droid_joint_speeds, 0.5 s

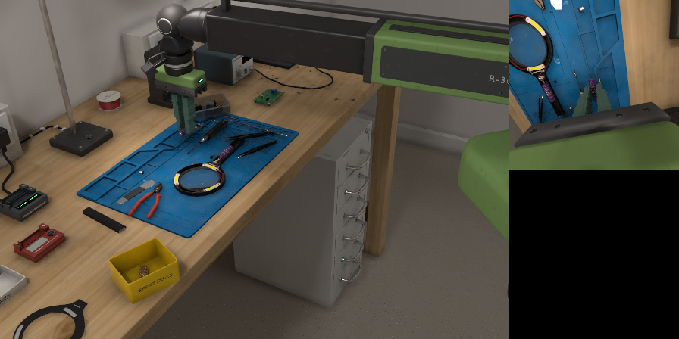R joints -50 313 0 -90 95, 584 639 48, 0 0 -100, 71 70 0, 13. Torso joints 664. Camera -670 744 748, 81 -17 -55, -23 -97 -4

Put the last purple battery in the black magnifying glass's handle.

[0.01, -0.022, 0.00, 0.00, -0.01, 0.92, 0.008]
